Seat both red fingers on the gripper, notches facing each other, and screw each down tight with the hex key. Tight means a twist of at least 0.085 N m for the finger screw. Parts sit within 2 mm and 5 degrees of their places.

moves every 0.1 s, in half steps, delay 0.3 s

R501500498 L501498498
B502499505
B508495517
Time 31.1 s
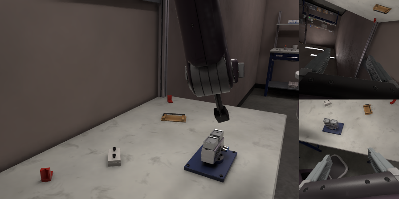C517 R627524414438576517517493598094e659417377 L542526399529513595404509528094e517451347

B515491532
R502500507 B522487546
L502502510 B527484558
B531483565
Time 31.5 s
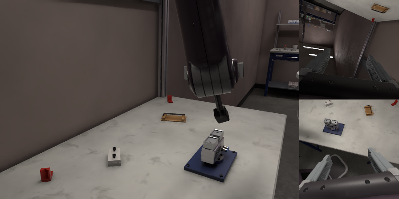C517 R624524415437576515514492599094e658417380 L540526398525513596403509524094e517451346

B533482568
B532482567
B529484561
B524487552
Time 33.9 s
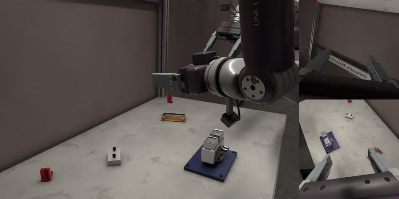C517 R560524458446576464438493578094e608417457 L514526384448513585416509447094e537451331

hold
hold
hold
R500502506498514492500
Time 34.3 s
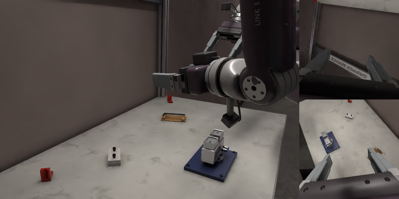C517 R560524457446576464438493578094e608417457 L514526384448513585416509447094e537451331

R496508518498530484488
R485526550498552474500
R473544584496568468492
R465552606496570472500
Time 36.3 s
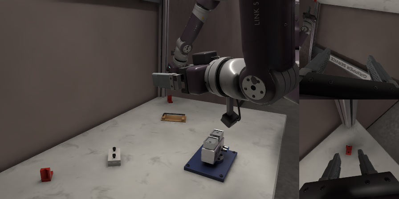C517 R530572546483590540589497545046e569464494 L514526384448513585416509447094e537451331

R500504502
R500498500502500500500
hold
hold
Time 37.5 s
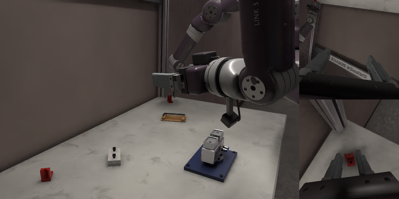C517 R527588552492585552599500515038e565486491 L514526384448513585416509447094e537451331

hold
hold
hold
hold
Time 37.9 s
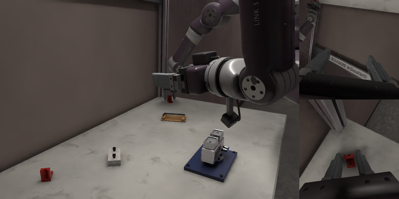C517 R527590553492585552599500515038e565488492 L514526384448513585416509447094e537451331

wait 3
R504496498500500500462
hold
R502498500
hold
R502488498498496498500
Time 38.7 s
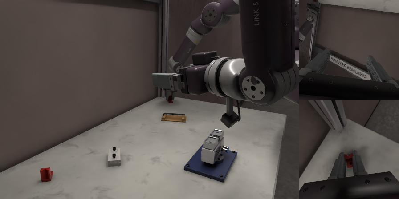C517 R527590552492585552599500515021e565488492 L514526384448513585416509447094e537451331

R502470494496488494500
R504456474490470488500
R507448442482446480500
R513450410478434478500
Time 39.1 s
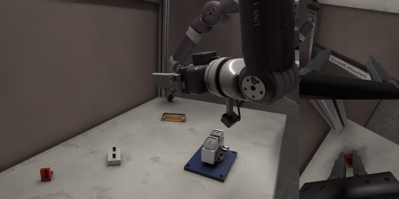C517 R527588552492586551598499517021e565487492 L514526384448513585416509447094e537451331

R517456386480436480500
R521462374482440484500
R521466370482446488500
R523472370484450492500
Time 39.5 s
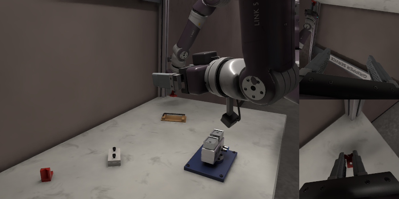C517 R528579541487591539586491550021e565469492 L514526384448513585416509447094e537451331

R523476368486452494500
R523476368488456496500
R523478368488456496500
R525480368488456498500
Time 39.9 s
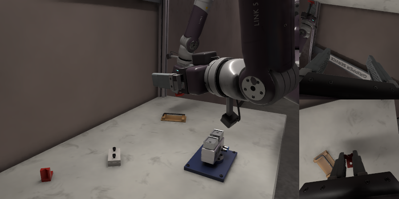C517 R532570511482596520554492584021e566453484 L514526384448513585416509447094e537451331

R525480368488456500500
R523480370488456502500
R523482370488456502500
R523482370488456504500
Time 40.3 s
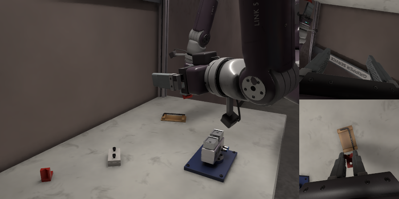C517 R537565482479598507524498597021e569444470 L514526384448513585416509447094e537451331

R523482368488456506500
R523484368488454508500
R523486368488450508500e519494444
R523488368488444512500e519498448
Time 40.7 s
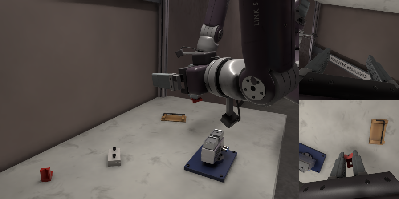C517 R540561458477597496495503600021e574439456 L514526384448513585416509447094e537451331

R523492368486440516500
R521502376486434522500
R519514394484426530500
R515524428486436528500e484542484
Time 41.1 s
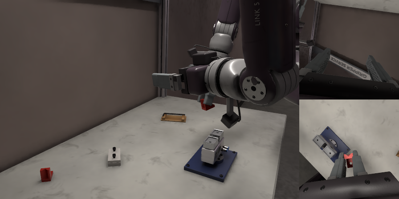C517 R545558425474594478453508588021e580437442 L514526384448513585416509447094e537451331

R508530466490460518500
R500526490494482510500
R502512500498494504500
R504500502
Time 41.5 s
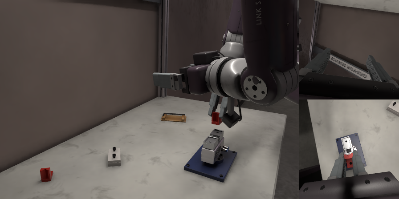C517 R549562406473586458417501556021e583445436 L514526384448513585416509447094e537451331

hold
hold
hold
hold
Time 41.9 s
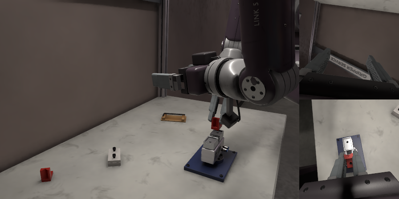C517 R548565405473585455415500552021e580448436 L514526384448513585416509447094e537451331

R500500502
hold
hold
hold
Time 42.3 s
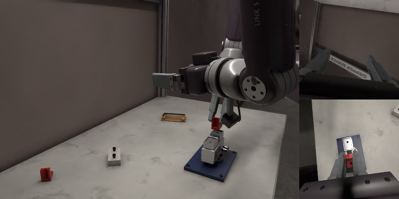C517 R548565405473585455415500552021e580448436 L514526384448513585416509447094e537451331

R502502502
R504506502
R506508502
R506508504
R504508502500498502500
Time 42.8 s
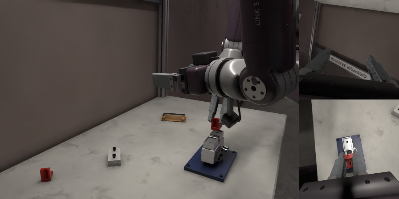C517 R548565405473585455415500552021e580449436 L514526384448513585416509447094e537451331

R502510502
R502508502
R502508502
R502508502
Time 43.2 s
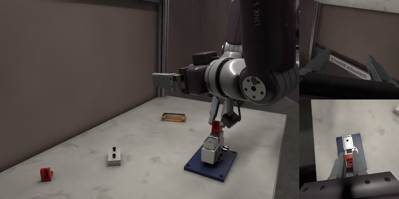C517 R549567405472585455414499552021e580451436 L514526384448513585416509447094e537451331

R502498502
R502498502
hold
hold
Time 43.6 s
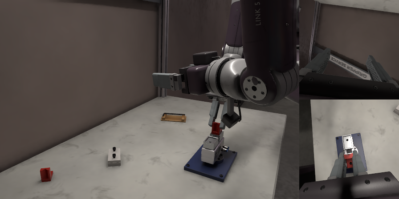C517 R549569405472585455414499551021e579452436 L514526384448513585416509447094e537451331

hold
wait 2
R502498502498502498500
R504496502
hold
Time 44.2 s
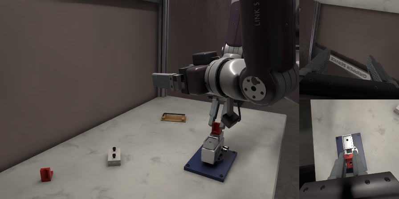C517 R549568406472585455414499552021e579452436 L514526384448513585416509447094e537451331

hold
R502502500
R502504500
R502506502
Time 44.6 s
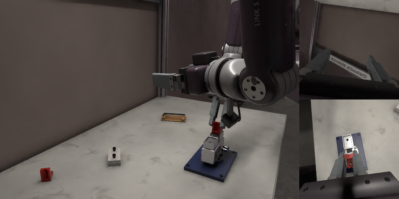C517 R549568406473585455415501552021e579452436 L514526384448513585416509447094e537451331

R502508502
R502510502
R502498502500500500500
hold
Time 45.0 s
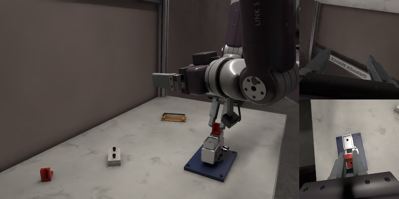C517 R549569405473585454415501552021e579452436 L514526384448513585416509447094e537451331

hold
hold
hold
hold
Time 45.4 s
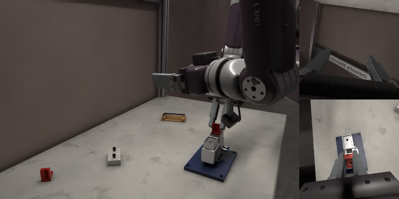C517 R549569405473585454415501552021e579453436 L514526384448513585416509447094e537451331

R504500502500500500513
hold
hold
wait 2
R502484502 L500500500490500506500
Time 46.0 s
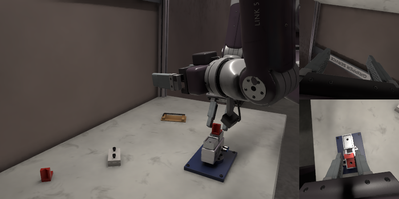C517 R549569406473585454415501552034e579453436 L514526384448513585416509447094e537451331

R502468502 L496504500478498514492
R504454504500498500500 L482516500458498528500
R508444512498496502504 L460528500434500543483
R520446540496494502500 L434540499421504547500
R535456570494490502500 L410550497416508545492
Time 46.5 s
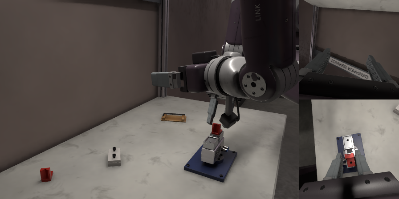C517 R549566406472585454415500552034e580450436 L513527384447517583416501446092e538449332

R545470586494488502500 L398554499418512539500
R549482591494490502500e483478580 L392552497422514535492e496498536
R545488580496492502500e481486578 L392552495426516529500
R537492564496492502503e499494568 L392552497428518523492
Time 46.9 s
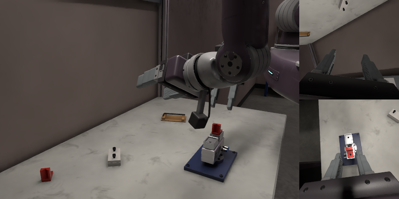C517 R554555414473583451412500548038e585440444 L499536383440540569423447464067e539444344

R526494546496492502500e504500534 L394552497430520519500e458530542
R518496528498494500500e504500530 L394550495430524517495
R510498512498496500500e494500520 L398554493428528513500
L400558493426530509500
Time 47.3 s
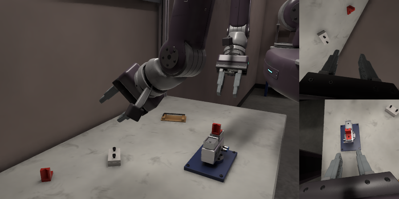C517 R563551431474580446409500542038e584436460 L474548383437559550437423511051e535449355

R502498500 L408558493426534505500
L420558493426536501500
L438558491428538497500
L456558490430540493500
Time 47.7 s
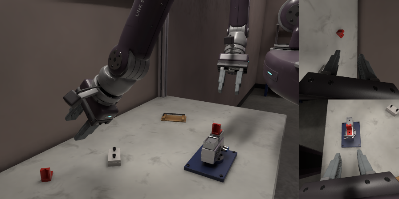C517 R565551435476579444408500540041e585436465 L451561382439574527452438562046e525460363

L472546490444532493500
L488534494464520496500
Re496500500 L498518496482510498500e504536508
hold
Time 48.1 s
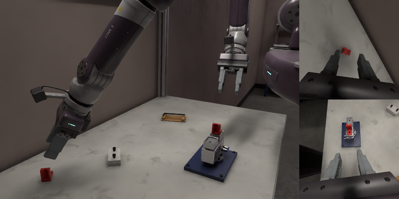C517 R565550435476579444408500540041e585436465 L438573381445583505473477593046e517477371

hold
hold
hold
hold
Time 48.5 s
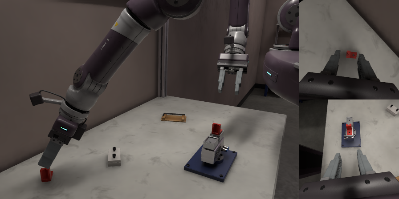C517 R565550435476579444408500540041e585436465 L435579380448585492485500599046e516485373

hold
L504498500
R504498498
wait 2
R502500500 L498512498500494500488
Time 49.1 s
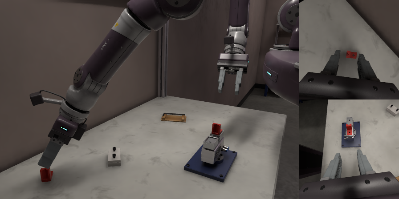C517 R565550435476579444408500540041e585436465 L435579380448585492485500599046e517485373

L494528496500490502481
L494532498500490502500
L494526498500492500500
L494520498
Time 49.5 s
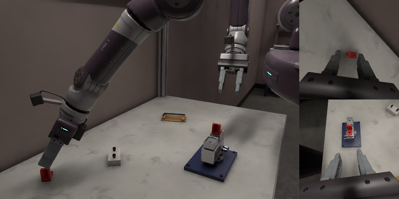C517 R565550435476579444408500540041e585436465 L435580380448585492485500599044e516486373

L498518496
hold
hold
L502498500
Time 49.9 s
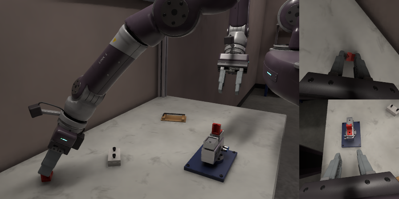C517 R565550435476579444408500540041e585436465 L433587380449585488478500598027e515494374

hold
L502498500500500502473
hold
hold
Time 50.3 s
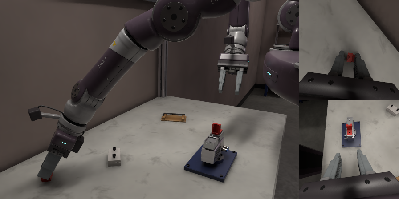C517 R565550435476579444408500540041e585436465 L433589379448585488478500598027e515495374

hold
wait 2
L506478500506490496500
L514456500510476492500
L546442503518450484500
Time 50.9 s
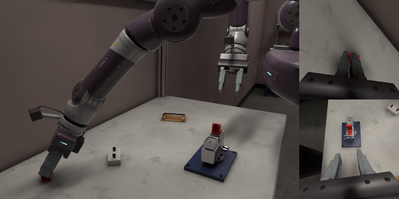C517 R565550435476579444408500540041e585436465 L433589379448584488478500598010e515496374

L584434511526426478500
L612436519524420476500
L624446521516426478500
L628454521510434480500
